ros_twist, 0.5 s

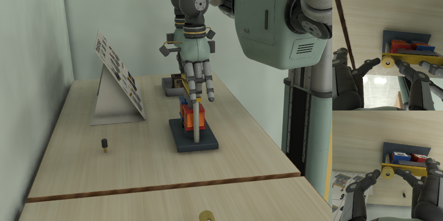R 382 -8 181, -1 0 -100, 7 100 0, 34, tips 0 -26 145, 23 87 140, 0 25 146, -23 88 140. L 428 159 181, -1 -1 -100, -25 -97 1, 34, tips 0 27 145, 23 -91 138, 0 -25 146, -23 -94 137. Base. Camera 880 1139 517, -32 -88 -34, -93 36 -5

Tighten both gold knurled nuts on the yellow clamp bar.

right_twist: {linear: {x: -0.001, y: -0.001, z: 0.000}, angular: {x: 0.02, y: 0.00, z: 2.07}}
right_gripper: {position: 0.034}
right_thumb: {thumb_x: 0.000, thumb_y: 0.000, thumb_z: 0.000}
right_index: {index_x: 0.000, index_y: 0.017, index_z: -0.013}
right_middle: {middle_x: 0.000, middle_y: 0.000, middle_z: 0.000}
right_ring: {ring_x: 0.000, ring_y: 0.014, ring_z: -0.011}
left_twist: {linear: {x: 0.000, y: 0.001, z: 0.000}, angular: {x: 0.02, y: 0.02, z: 2.07}}
left_gripper: {position: 0.035}
left_thumb: {thumb_x: 0.000, thumb_y: 0.000, thumb_z: 0.000}
left_index: {index_x: 0.000, index_y: -0.014, index_z: -0.011}
left_middle: {middle_x: 0.000, middle_y: -0.001, middle_z: 0.002}
left_ring: {ring_x: 0.000, ring_y: -0.007, ring_z: -0.005}
cmd_vel: {linear: {x: 0.000, y: 0.000}, angular: {z: 0.000}}
